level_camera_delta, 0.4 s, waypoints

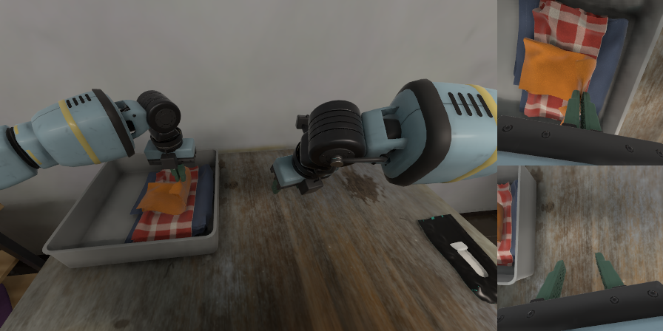R 92 327 313, -13 90 41, 95 0 30, 50. L -197 380 400, -3 100 9, 99 2 10, 4. Base. Head 0 40. Camera 1268, 0 64 76, 100 0 0

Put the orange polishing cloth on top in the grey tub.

R500500500500500500500 L444530498497499507497 B500500500 E501500
